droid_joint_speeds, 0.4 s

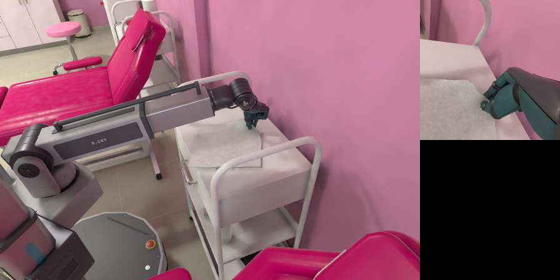R joints 53 98 182 24 -70 -43, 551 -535 797, -1 0 -100, 98 -22 -1, 2, tips 17 33 123, 23 49 119, 8 50 124, -8 28 65, -17 31 56. Torso joints 412. Camera -300 -795 1453, 68 36 -63, 42 -90 -7

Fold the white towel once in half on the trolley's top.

[-0.12, -0.02, 0.082, 0.19, -0.15, -0.42, 1.00, 0.000, 0.000, 0.000, 0.000, 0.000, 0.000, 0.000, 0.000, 0.000, 0.000, 0.000, 0.000, 0.000, 0.000, 0.000, 0.000]
